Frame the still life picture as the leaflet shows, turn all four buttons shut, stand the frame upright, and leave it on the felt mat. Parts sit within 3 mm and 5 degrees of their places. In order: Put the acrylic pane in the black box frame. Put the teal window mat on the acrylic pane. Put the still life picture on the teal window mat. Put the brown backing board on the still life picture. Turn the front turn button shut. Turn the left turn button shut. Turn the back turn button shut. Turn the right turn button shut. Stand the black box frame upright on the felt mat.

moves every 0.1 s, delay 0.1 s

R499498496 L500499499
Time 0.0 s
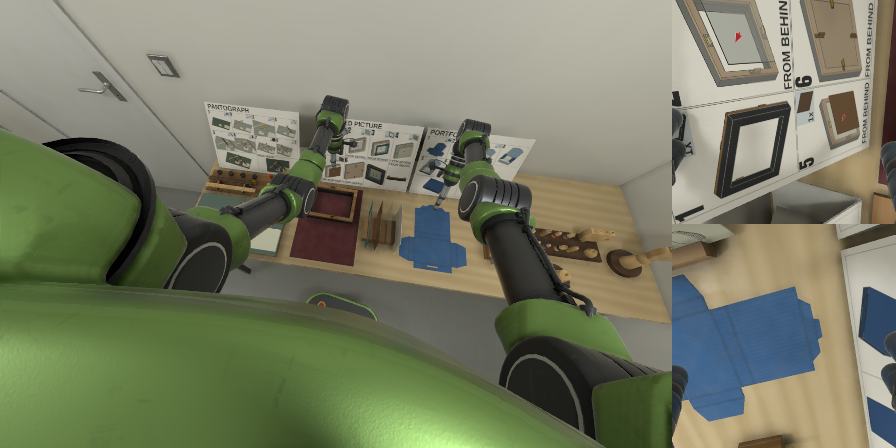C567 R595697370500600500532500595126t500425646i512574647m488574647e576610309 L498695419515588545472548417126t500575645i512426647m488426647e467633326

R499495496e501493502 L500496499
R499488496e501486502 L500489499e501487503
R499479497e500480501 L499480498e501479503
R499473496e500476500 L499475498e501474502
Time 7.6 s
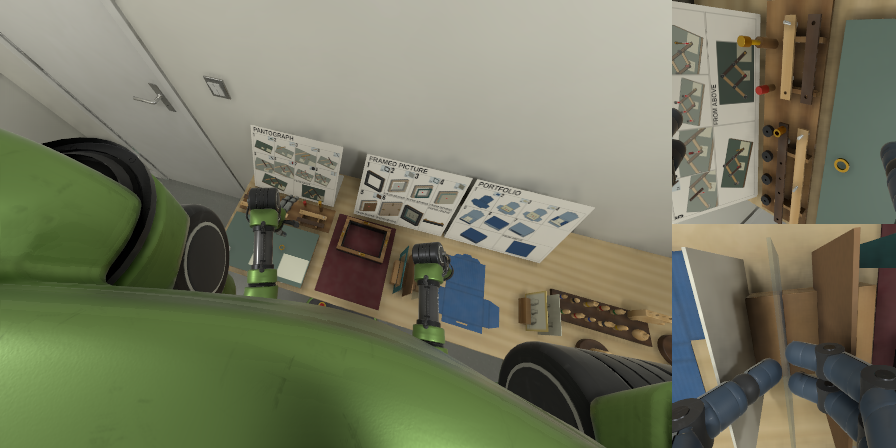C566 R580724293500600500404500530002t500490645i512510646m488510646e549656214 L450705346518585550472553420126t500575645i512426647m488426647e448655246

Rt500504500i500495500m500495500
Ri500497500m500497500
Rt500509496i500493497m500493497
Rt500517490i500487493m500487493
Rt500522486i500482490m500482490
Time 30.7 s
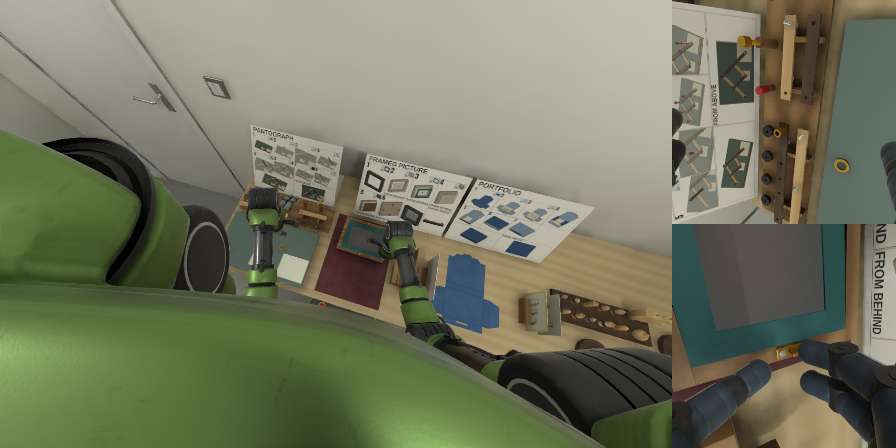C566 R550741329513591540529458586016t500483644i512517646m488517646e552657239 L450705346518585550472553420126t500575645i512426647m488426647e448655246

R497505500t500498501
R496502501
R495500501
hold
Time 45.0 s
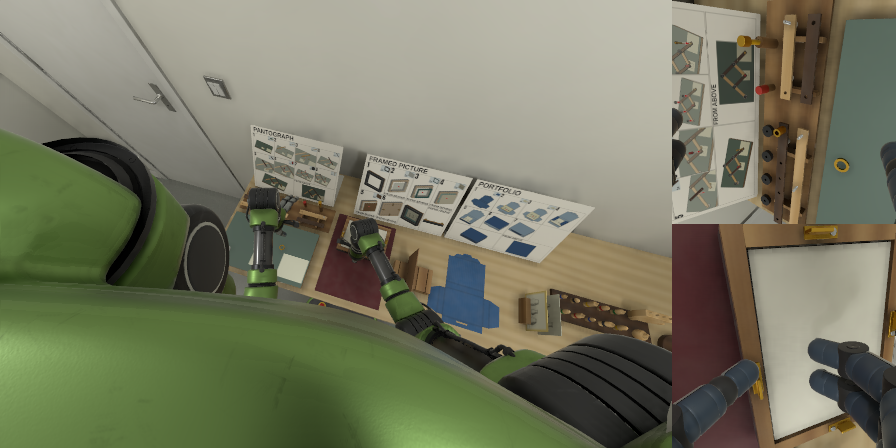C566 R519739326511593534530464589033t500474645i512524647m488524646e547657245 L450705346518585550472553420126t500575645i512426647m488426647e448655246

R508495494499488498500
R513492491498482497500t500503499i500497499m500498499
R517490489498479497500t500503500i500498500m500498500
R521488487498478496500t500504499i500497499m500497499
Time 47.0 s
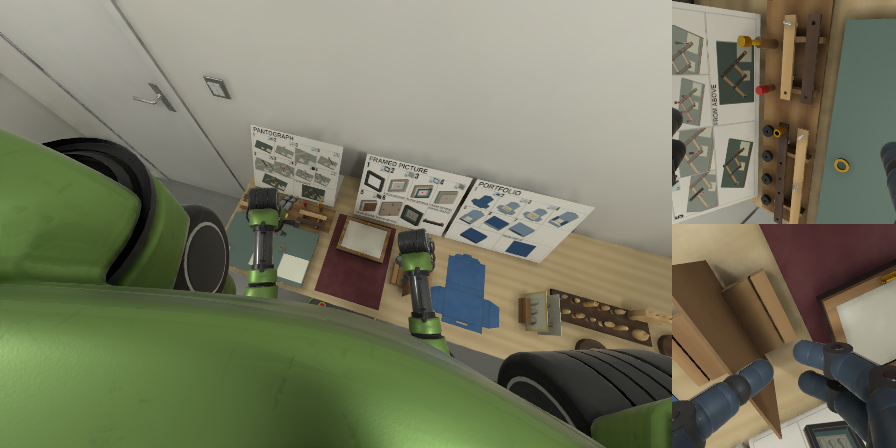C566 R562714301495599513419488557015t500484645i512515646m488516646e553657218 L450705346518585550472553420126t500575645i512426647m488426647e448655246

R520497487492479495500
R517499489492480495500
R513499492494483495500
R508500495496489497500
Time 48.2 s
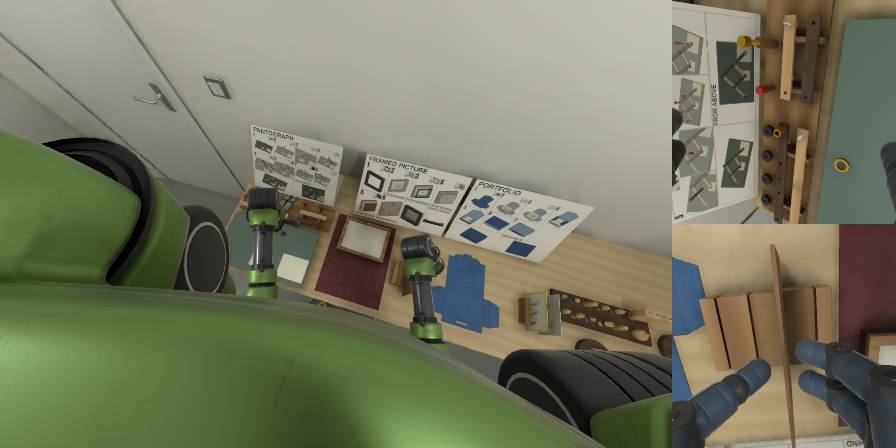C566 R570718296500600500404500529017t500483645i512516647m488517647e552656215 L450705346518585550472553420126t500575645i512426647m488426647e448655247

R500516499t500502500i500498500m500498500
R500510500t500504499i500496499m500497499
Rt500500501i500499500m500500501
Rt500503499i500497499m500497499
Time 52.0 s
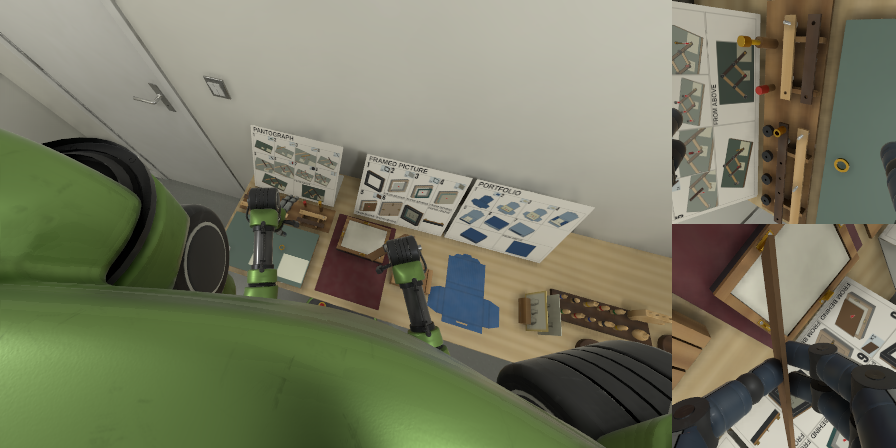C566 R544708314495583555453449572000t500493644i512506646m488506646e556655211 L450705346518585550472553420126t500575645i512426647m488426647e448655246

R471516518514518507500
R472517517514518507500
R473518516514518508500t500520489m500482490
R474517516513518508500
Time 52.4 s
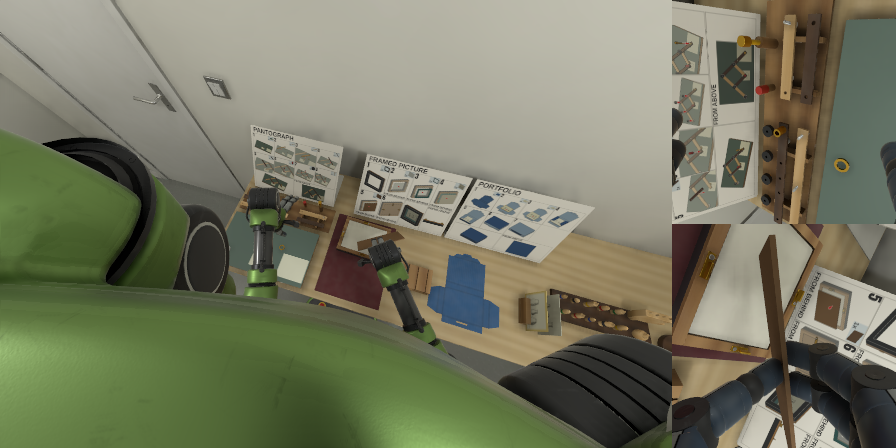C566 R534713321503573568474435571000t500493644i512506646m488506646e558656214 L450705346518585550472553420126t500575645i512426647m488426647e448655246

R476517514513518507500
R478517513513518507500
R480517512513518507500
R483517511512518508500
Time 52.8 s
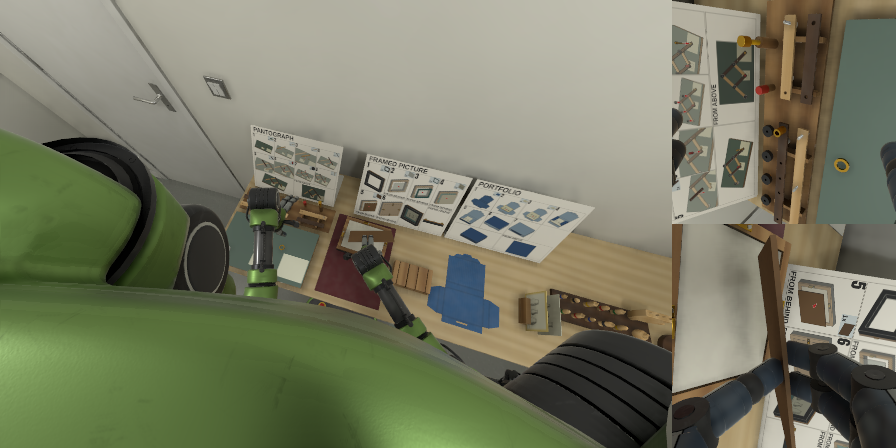C566 R526719326514562577495423563000t500493644i512506646m488506646e559657219 L450705346518585550472553420126t500575645i512426647m488426647e448655246

R486516509511518508500
R490514506509516507500
R494509503506511504500
R497504501
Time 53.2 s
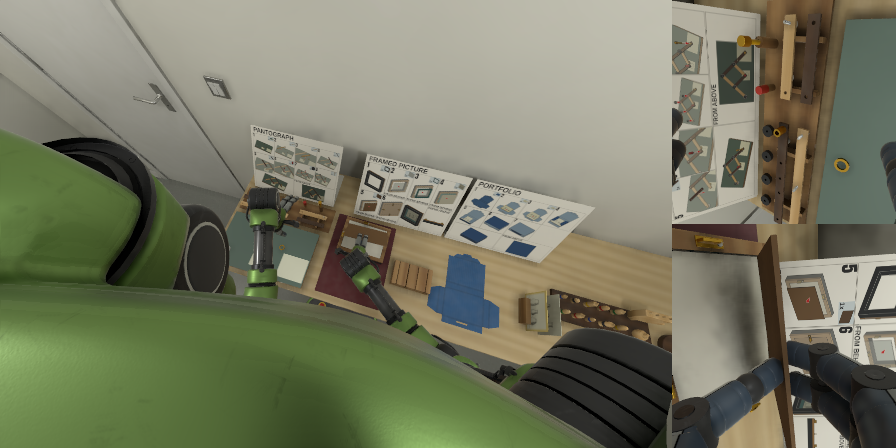C566 R521725330525554580514416552000t500493644i512506646m488506646e557657225 L450705346518585550472553420126t500575645i512426647m488426647e448655246

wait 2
R500499499
R500500500t500519490i500481490
R501502503
R503505507
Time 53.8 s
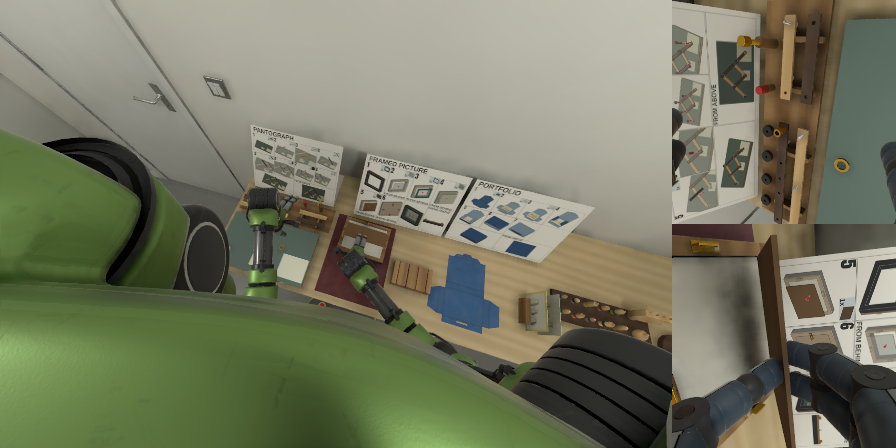C566 R521725330527553580516415550000t500493644i512506646m488506646e556657226 L450705346518585550472553420126t500575645i512426647m488426647e448655246

R503504507
hold
hold
hold
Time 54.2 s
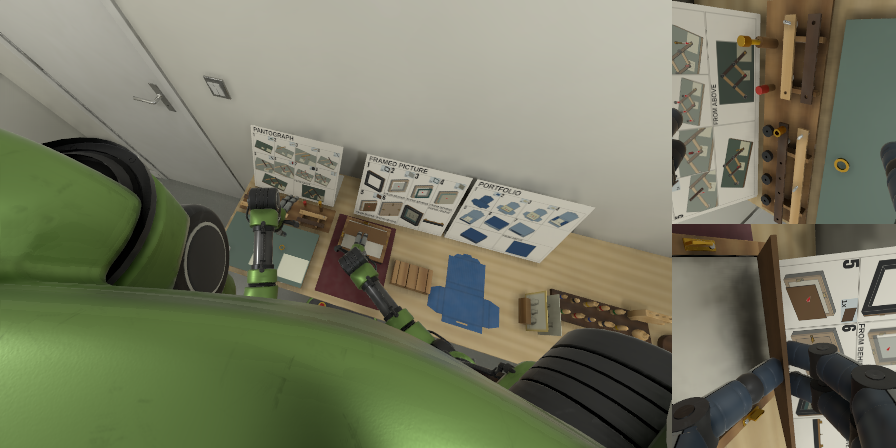C566 R522727332527553580516415550000t500493644i512506646m488506646e555657227 L450705346518585550472553420126t500575645i512426647m488426647e448655246

R500501500
R500503502
R500504503
R500504503t500515493i500485493m500486493
Rt500505498i500495498m500495498
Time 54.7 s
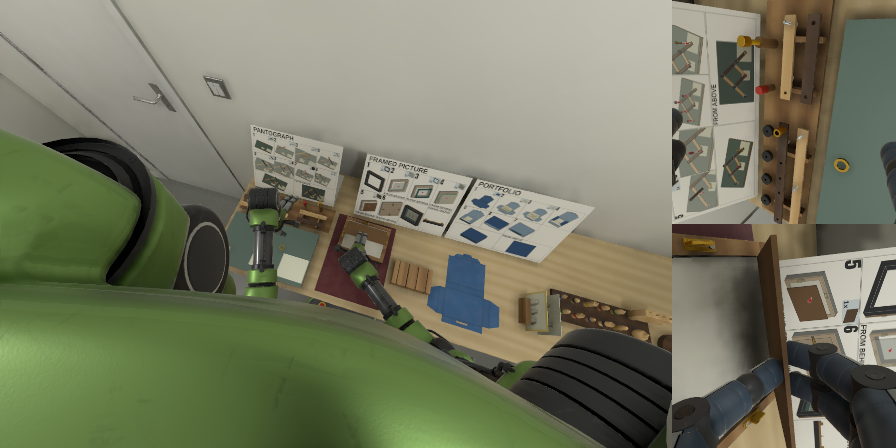C566 R522728333527553580516415550000t500493644i512506646m488506646e554658228 L450705346518585550472553420126t500575645i512426647m488426647e448655246

Rt500499500i500501500m500501500
R501500499t500498500i500502500m500502500
Rt500498500i500502500m500502500
hold
R500500499500500501500t500497500i500503500m500503500
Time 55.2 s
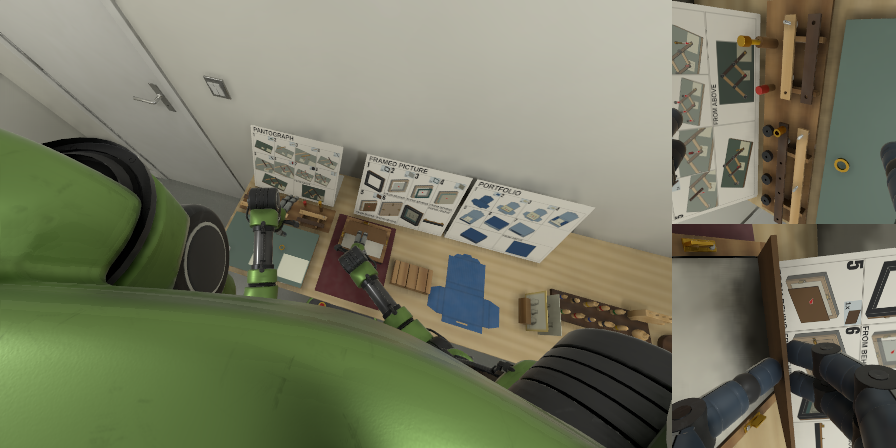C566 R522729334527553580516415550002t500490645i512509647m488509647e554658229 L450705346518585550472553420126t500575645i512426647m488426647e448655246

R500503498496500502500
R499506498492500503500t500497500i500504500m500504500
R499511497489500504500t500495500i500506500m500506500
R498515495488500505500t500495501
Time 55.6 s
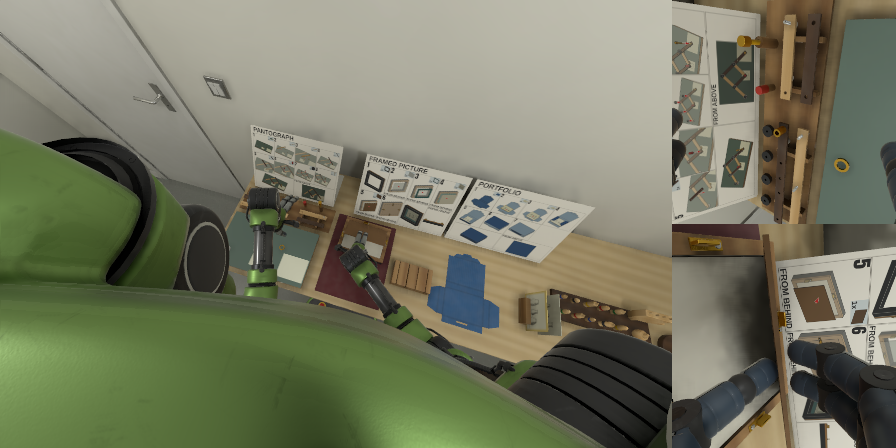C566 R522730333526557578518418554007t500487645i512512647m488511647e554658229 L450705346518585550472553420126t500575645i512426647m488426647e448655246

R499518494487500505500t500493501i500506500m500506500
R498518494487500504500
R498517495487500504500t500493500i500506500m500506500
R499515495488500504500t500494500i500504500m500504500
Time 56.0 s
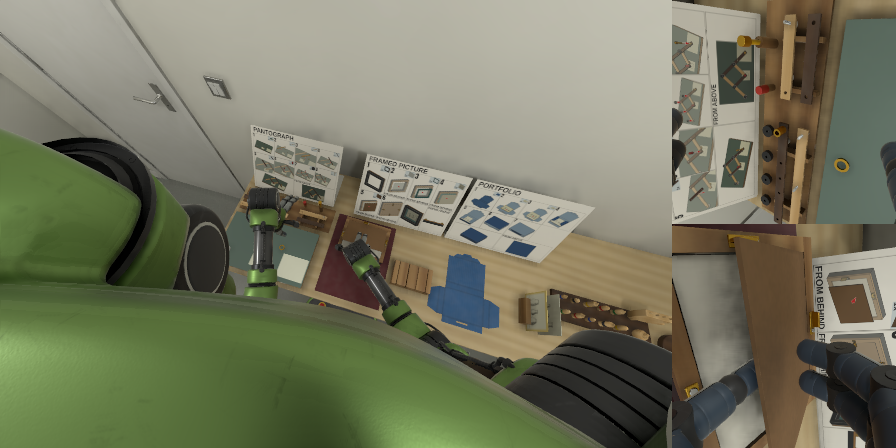C566 R521736332523569569522428565021t500480646i512518647m488518647e552658233 L450705346518585550472553420126t500575645i512426647m488426647e448655246

R499511496488500505500t500492500i500506500m500506500
R499507496487500505500t500495500i500504500m500504500
R499504496485500505500t500498500
R499502496483500505500t500501500
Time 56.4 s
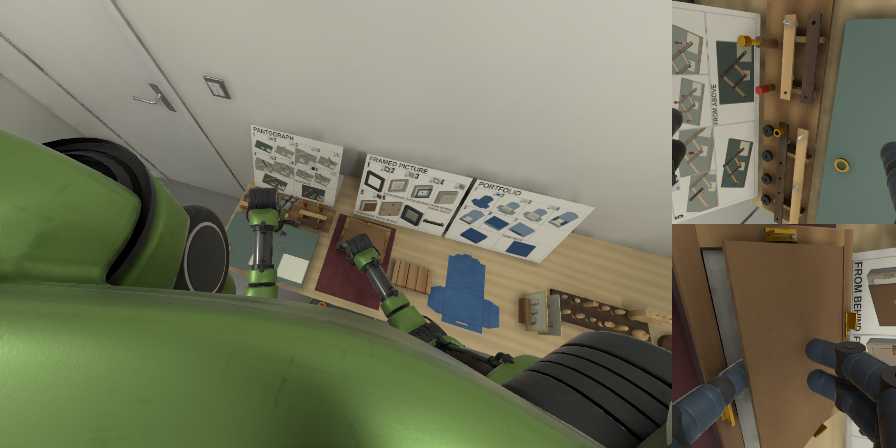C566 R521741330519580558525439575034t500472646i512523647m488523647e550657237 L450705346518585550472553420126t500575645i512426647m488426647e448655246

R499502495483500505500
R499501495485500505500
R498500494489500504500
R498498494492500503500t500501500
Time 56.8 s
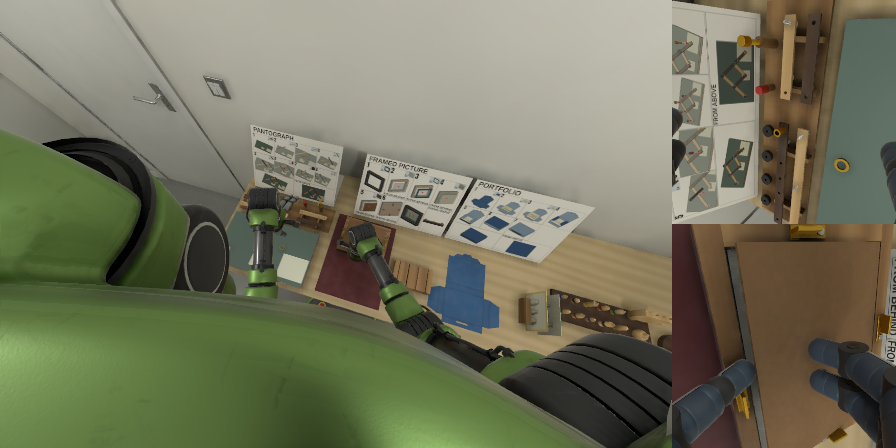C566 R520742328514590541528457586035t500472646i512525647m488524647e547657244 L450705346518585550472553420126t500575645i512426647m488426647e448655246

R498493493t500502500
R498488492
R499489494
hold
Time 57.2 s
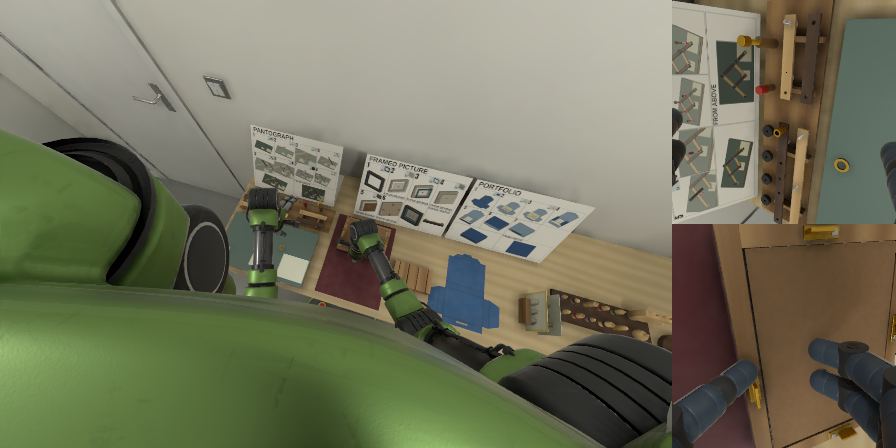C566 R519740326511593534529464588033t500474646i512525647m488524647e547657245 L450705346518585550472553420126t500575645i512426647m488426647e448655246

hold
hold
R509499492502500499500
R517500485505500498500
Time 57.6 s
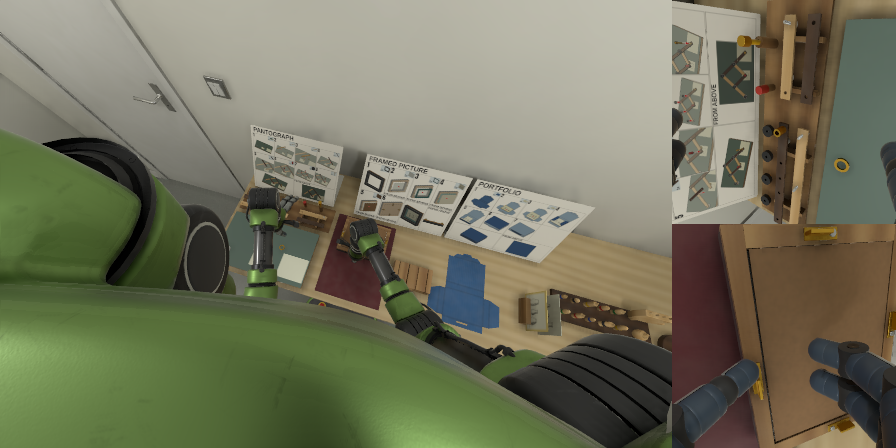C566 R519739326511593534529464588033t500474646i512525647m488524647e547657244 L450705346518585550472553420126t500575645i512426647m488426647e448655246

R518506485
R512511492
R510510502
R511506508
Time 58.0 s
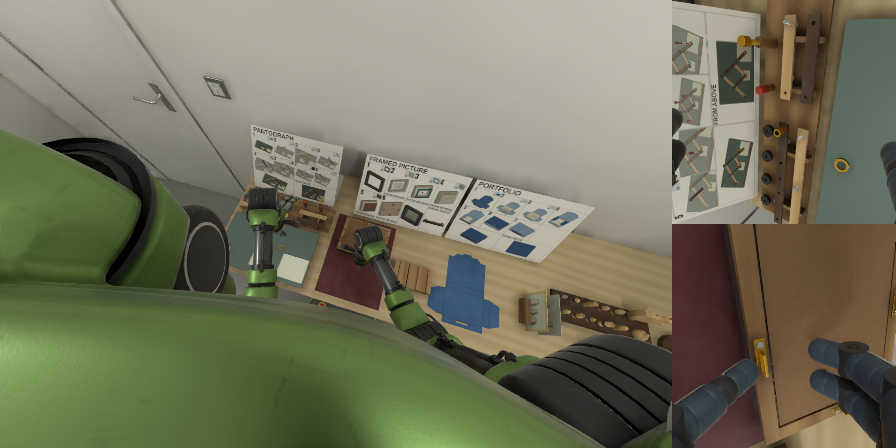C566 R524740322513591538529460587033t500474646i512525647m488524647e550657238 L450705346518585550472553420126t500575645i512426647m488426647e448655246

R510502513
R507500516
R502499516
R498499513
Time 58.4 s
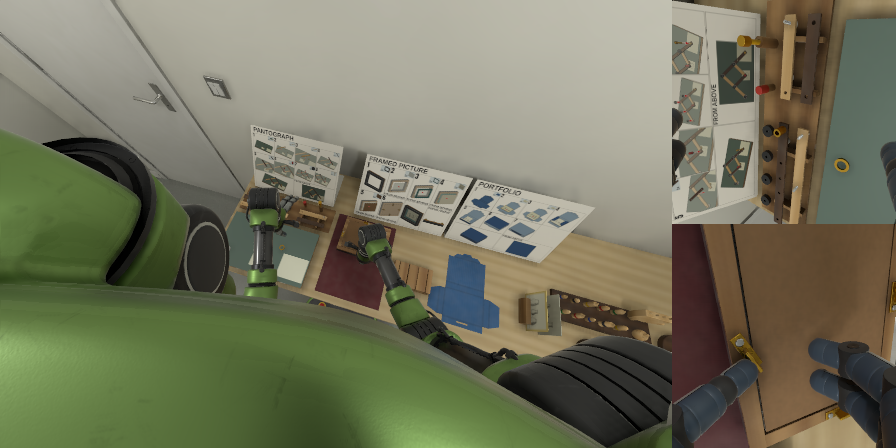C566 R528742326513592538529460587034t500474646i512525647m488524647e549657241 L450705346518585550472553420126t500575645i512426647m488426647e448655246

R496499510
R496498505t500501499
R498492501
R498486499t500501499
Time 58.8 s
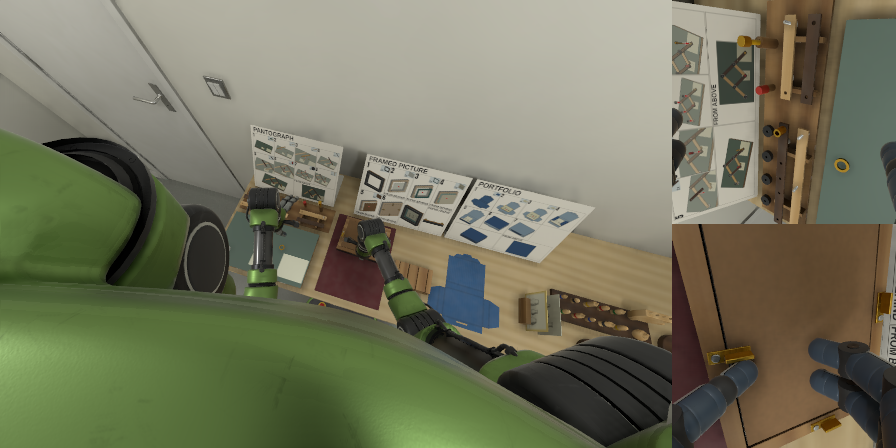C566 R527742330513591538529460587033t500474646i512525647m488524647e548657245 L450705346518585550472553420126t500575645i512426647m488426647e448655246

R485487510t500501500
R469492525
R456497537t500500501
R451500540 Lt500498500i500501500m500501500
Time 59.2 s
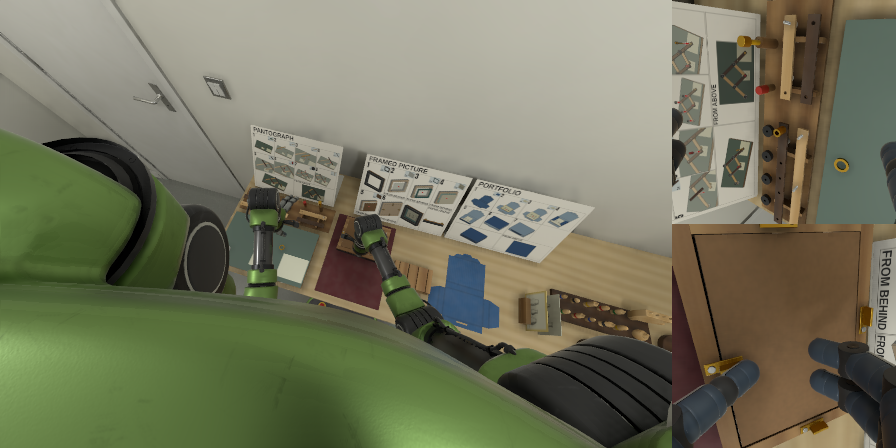C566 R522738334513591539529459587032t500475645i512525647m488524647e546656249 L450705346518585550472553420126t500575645i512426647m488426647e448655247

R450500541 Lt500495502i500504502m500504502
R453501538 Lt500497500i500503500m500503500
R468505524 Lt500496501i500504501m500504501
R485510508 Lt500489503i500509502m500509502
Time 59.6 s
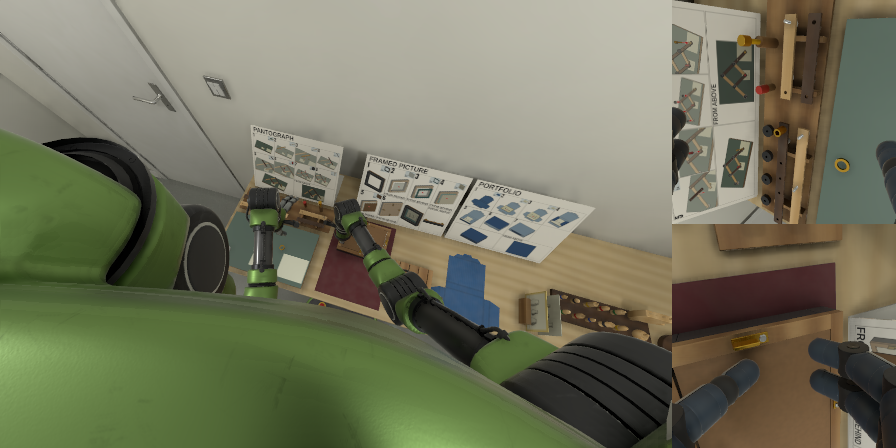C567 R505739348513591538528459587033t500475646i512525647m488524647e536648268 L450705346518585550472553420126t500572646i512428648m488428648e448655246

R501510494 Lt500497499i500503499m500503499
R510505488 Li500502499m500502499
R515501488 Lt500502497i500500498m500500498
R518500492 Lt500498499i500502499m500502499
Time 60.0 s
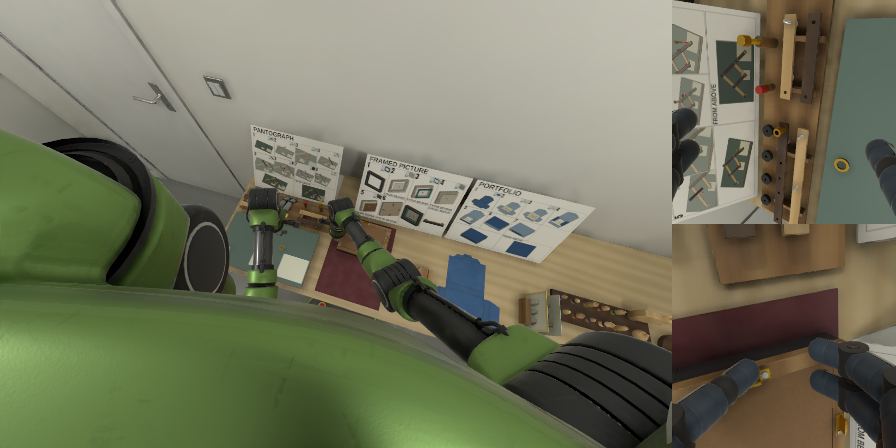C566 R503742349513591538528460587033t500475646i512525647m488524647e533646272 L450705346518585550472553420115t500566647i512434648m488434648e449655246

R518500498 Lt500496500i500504500m500504500
R517500503 Lt500495500i500504500m500504500
R512500505t500499499 Lt500495500i500505500m500505500
R507498504 Lt500495500
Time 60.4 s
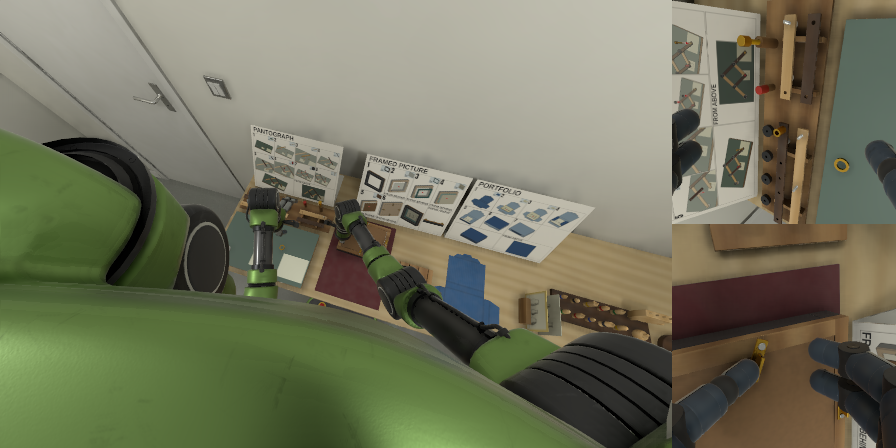C566 R508742348513591538529460587033t500474646i512525647m488524647e537648269 L450705346518585550472553420109t500564646i512437647m488437647e448655246

R502491501t500500499 Lt500495500i500504500m500504500
R502485499 Lt500495500i500505500m500505500
R515487509 Lt500495500
R531493521 Lt500495500i500505500m500505500
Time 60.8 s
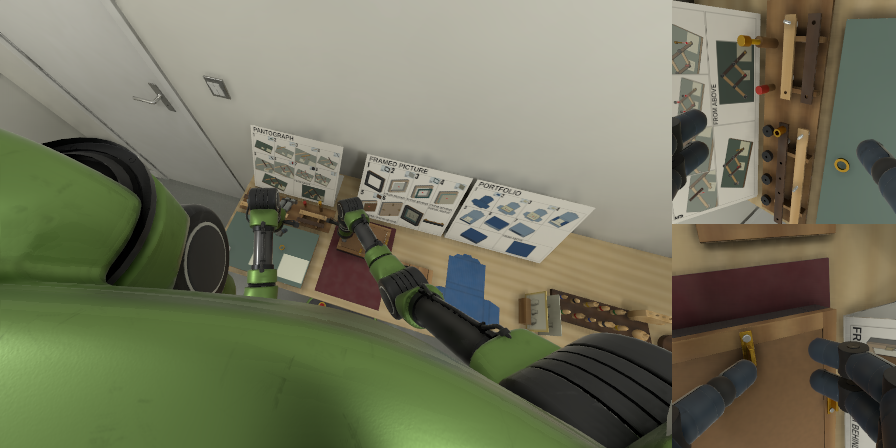C566 R510740349513591538529460587034t500473645i512525647m488524647e537649268 L450705346518585550472553420098t500558646i512442647m488442647e448655246

R544498531 Lt500496500i500505500m500505500
R549500534 Lt500495500i500505500m500505500
R549500535t500501501 Lt500496500i500505500m500505500
R546500533 Li500502500m500502500
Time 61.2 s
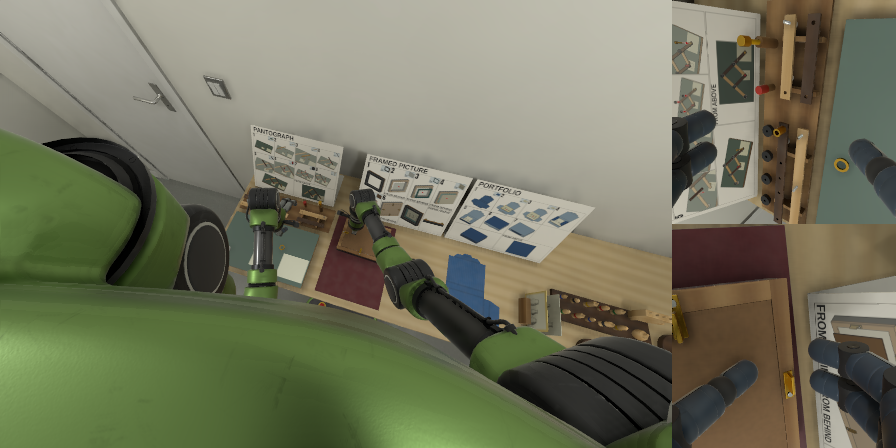C566 R522739358513592538529460587033t500474645i512525647m488524647e541646275 L450705346518585550472553420087t500552645i512448647m488448647e448655246

R531506522 Lt500488500i500509500m500509500
R514511510 Lt500495500i500505500m500505500
R497510498 Lt500496500i500505500m500505500
R488505491 Lt500496500i500504500m500504500
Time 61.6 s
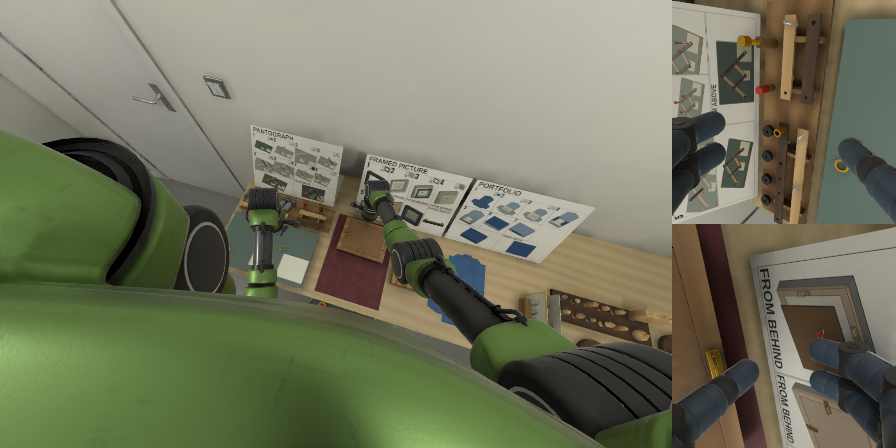C567 R534741367513592538529460587033t500475646i512525647m488524647e543639287 L450705346518585550472553420072t500544646i512455647m488455647e448655246

R487501485 Lt500488499i500509500m500509500
R491499479t500499500 Lt500495500i500505500m500505500
R499500478 Lt500499500i500501500m500501500
R504500480t500497500 Lt500496500i500504500m500504500
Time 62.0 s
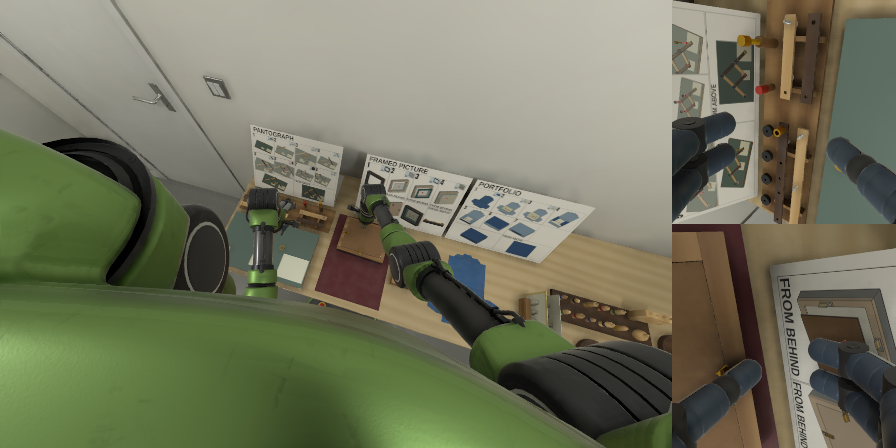C567 R530742363513591538529460587031t500476646i512525647m488524647e542642283 L450705346518585550472553420058t500536645i512461647m488461647e448655246

R506500486 Lt500499500
R505499491 Lt500496500i500503500m500503500
R502492497 Lt500488498i500510499m500510499
R502486498 Lt500496500i500505500m500505500
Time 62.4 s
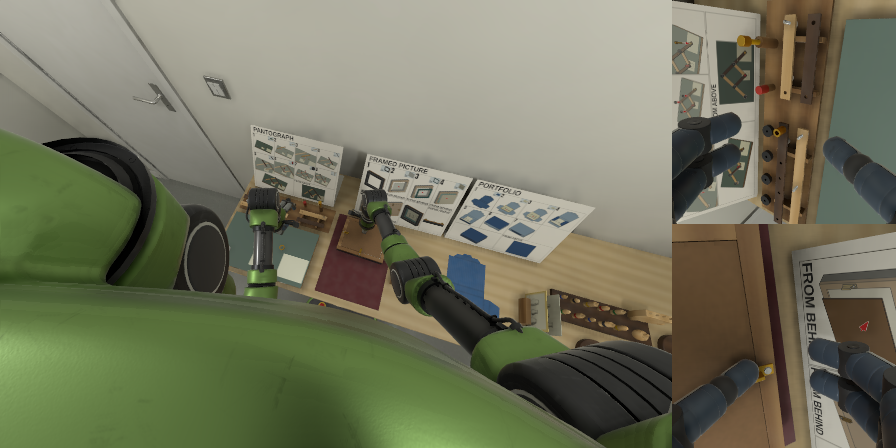C566 R531742358513591538529460587033t500474646i512525647m488524647e544646276 L450705346518585550472553420054t500535645i512464647m488464647e448655246

R515486488 Li500505500m500505500
R531492473 Lt500498500i500502500m500502500
R544498462t500501500 Lt500499500i500503500m500503500
R549500459 Lt500496499i500503499m500503499
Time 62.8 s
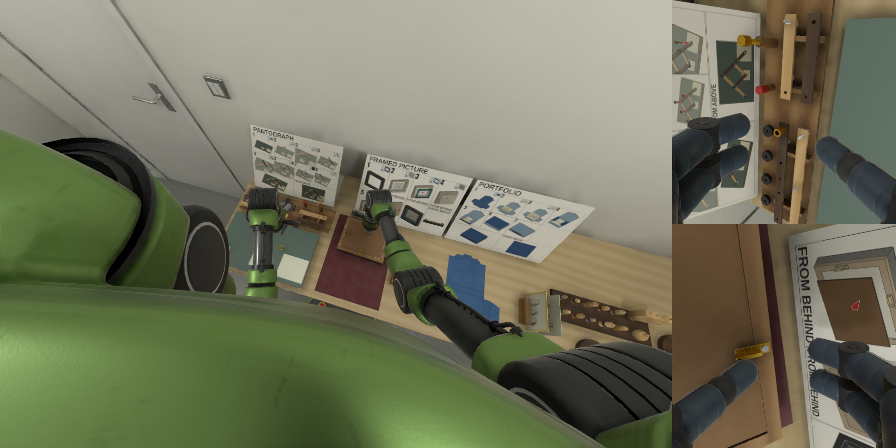C567 R536738354513592538528460587034t500473646i512525647m488524647e547650268 L450705346518585550472553420043t500530645i512470646m488470646e449655246

R550501458 Lt500489497i500510498m500510498
R547502461 Lt500496500i500504500m500504500
R532507473 Lt500498501i500503501m500503501
R514512488 L501501499t500500502i500502501m500502501
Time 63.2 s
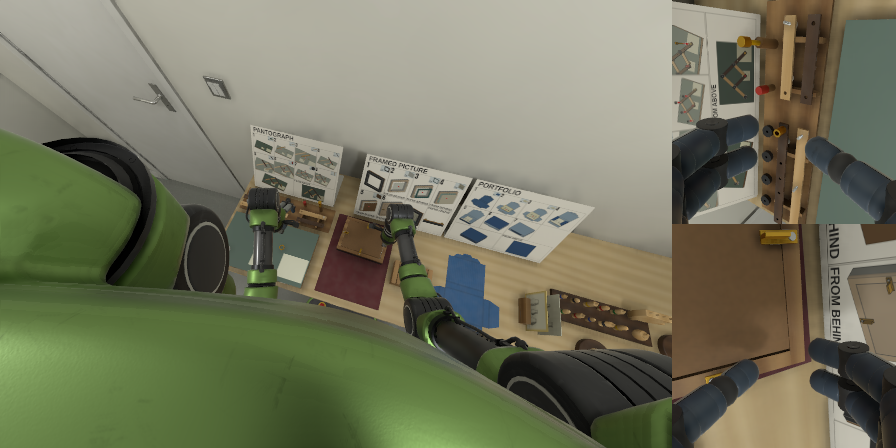C566 R553739341512591538529460587033t500474646i512525647m488524647e552655252 L450705346518585550472553420028t500521643i512476645m488476645e448655246

R500511502 L509508496498501500500t500498502i500504501m500504501
R492506510 L519517492497501499500t500497500i500505500m500505500
R488501511 L531528489495502499500t500496500i500505500m500505500
R485499508 L539535486493502498500t500496499i500503499m500503499
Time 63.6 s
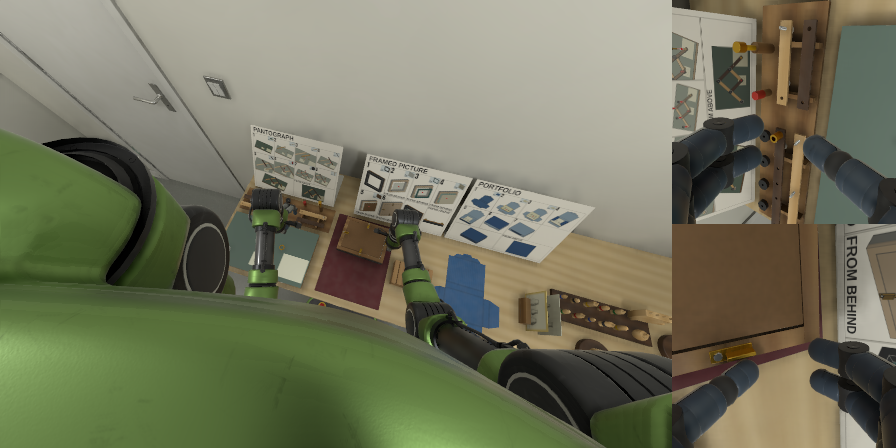C566 R556742340513591538529460587033t500474645i512525647m488524647e552655252 L453708345518585549472552419025t500521646i512479647m488479647e447655246

R483500502 L544540485492502498500t500489496i500508497m500508497
R483500498 L546542485492502497500t500496500i500505500m500505500
R487500495 L546542485492502497500t500498501i500503501m500503501
R492499495t500498500 L545540485492502497500t500500503i500501502m500501502
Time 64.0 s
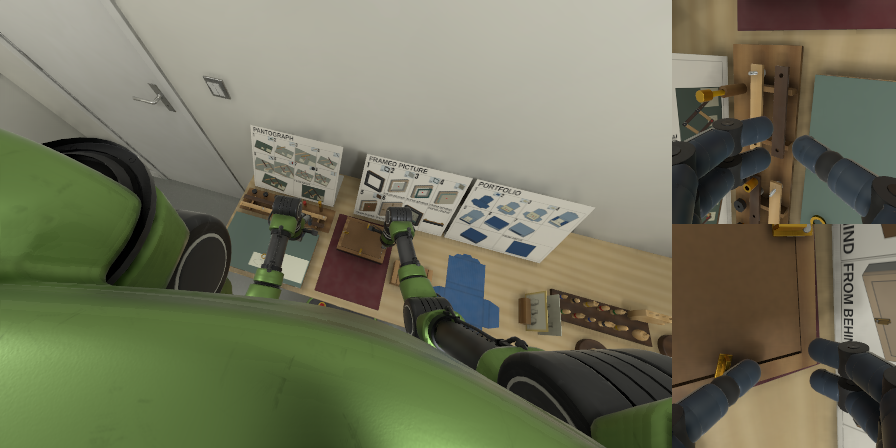C566 R550742341513591538528460587031t500476645i512525647m488524647e551655254 L467721341521589541471545416010t500513643i512486645m488486645e444656248

R498492498 L540535486493502497500t500497501i500503501m500503501
R502486500 L533529488494502498500t500495500i500505500m500505500
R503487501 L521518492t500494500i500506500m500506500
R502492500 L510508496t500495500i500506500m500506500
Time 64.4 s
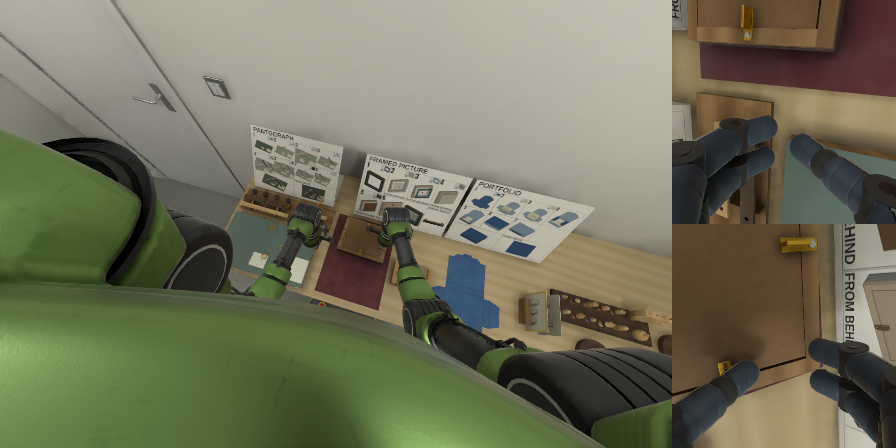C566 R549740341513591538529460587033t500474645i512525647m488524647e551655252 L481734336524592533470539413007t500512646i512488647m488488647e443657255

Lt500495500i500505500m500505500
Lt500497499i500502499m500502499
Lt500490495i500508496m500508496
Lt500482490i500514493m500514493
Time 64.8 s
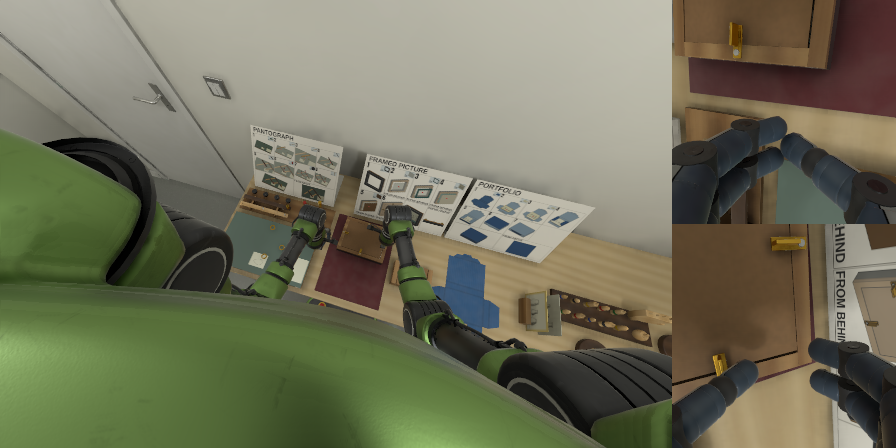C566 R549738341513591538529460587033t500474645i512525647m488524647e551655252 L484737335524592531470538412000t500506645i512494647m488494647e443657256

Lt500477486i500519491m500519491
R501500495500500501500t500504500i500494500m500495500 L502501499t500485492i500512495m500512495
R502501487501500502500 L506503498t500493496i500507497m500507497
R504502474501499504500t500504500m500495500 L511506496t500499500i500501500m500501500
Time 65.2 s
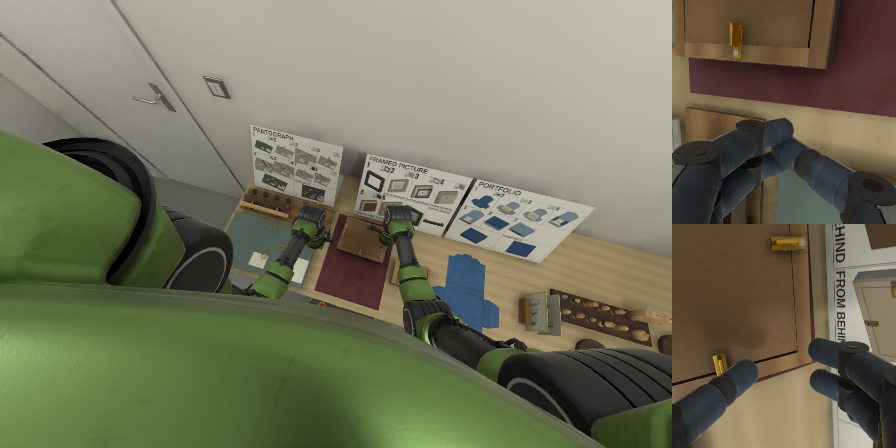C566 R549738341513591538529460587032t500475645i512524647m488524647e551655252 L484737335524592531470538412000t500501643i512497645m488497645e443657256

R506502460501498505500t500504500i500494500m500495500 L515510494500500499500t500503501i500498501m500498501
R508503449500498506500t500504500i500494500m500495500 L516515494
R509504444501497507500t500504500i500494500m500495500 L513519495
R508508448501498507500t500504501i500494500m500495500 L508522497
